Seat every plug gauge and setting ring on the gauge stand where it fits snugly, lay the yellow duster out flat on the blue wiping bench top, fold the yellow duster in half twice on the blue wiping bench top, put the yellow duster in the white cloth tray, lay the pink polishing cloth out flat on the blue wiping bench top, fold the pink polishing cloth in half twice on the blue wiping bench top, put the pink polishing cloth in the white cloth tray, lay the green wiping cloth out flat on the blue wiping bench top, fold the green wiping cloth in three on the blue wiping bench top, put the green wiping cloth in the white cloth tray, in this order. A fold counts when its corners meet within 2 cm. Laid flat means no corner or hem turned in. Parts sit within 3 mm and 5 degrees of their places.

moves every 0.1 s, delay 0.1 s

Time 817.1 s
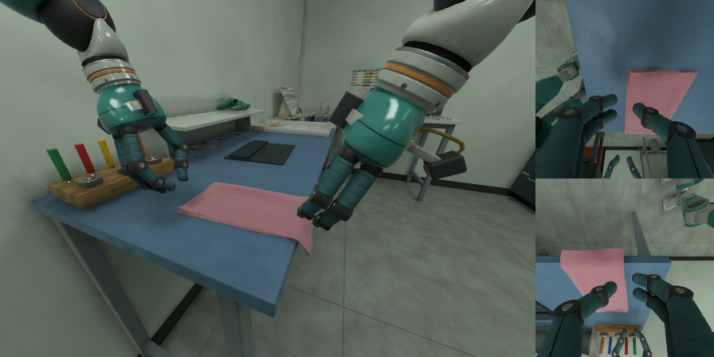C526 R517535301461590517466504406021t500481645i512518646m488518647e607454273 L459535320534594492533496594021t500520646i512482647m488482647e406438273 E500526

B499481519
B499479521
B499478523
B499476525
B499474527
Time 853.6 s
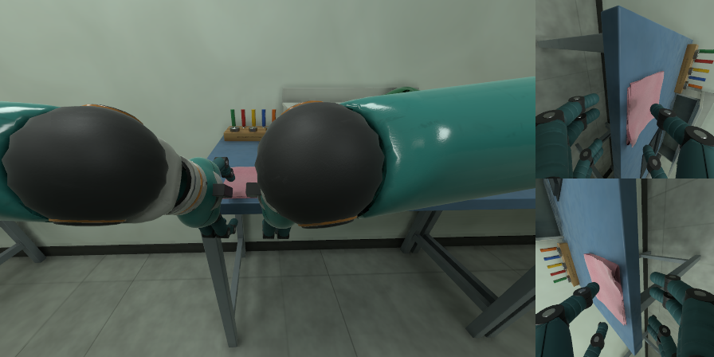C529 R502549322492563577498577436069t500456645i512543647m488543647e580500281 L480549323512563577502423563070t500544646i512457647m488457647e399502271 E500528

R499510509505499500500 L501509509505500500500
R500507511503500500500 L501507511503500500500
R500505512 L501505512
R501503513 L500503513
R501503513 L500502512
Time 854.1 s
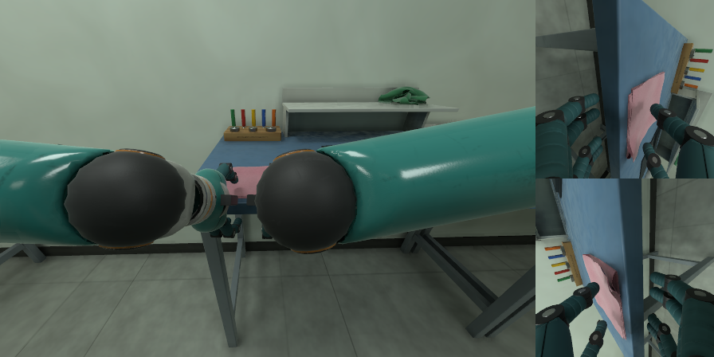C529 R501553328492559581498581441069t500456645i512543647m488543647e579502280 L481553328512558580501419559070t500544646i512457647m488457647e401505270 E500528

R501506510 L500505510
R501508507 L500508508
R500510503 L499510504
R500509501 L499509502
L500505500
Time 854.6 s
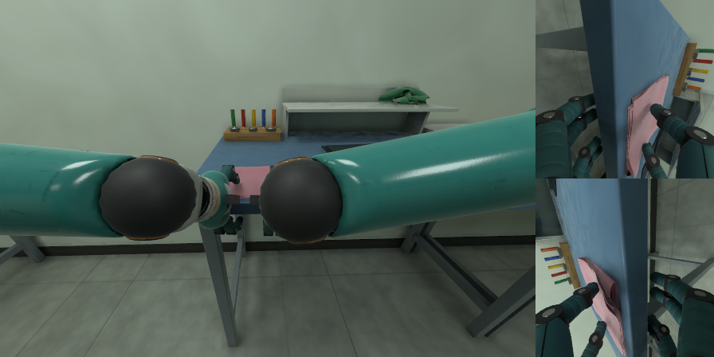C529 R501557332492559581498581441069t500456645i512543647m488543647e579503280 L481557332513558580501419559070t500544646i512457647m488457647e402506270 E500528

R500502500
hold
L500501500
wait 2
R500501500 L500501500
R500503500 L500502500
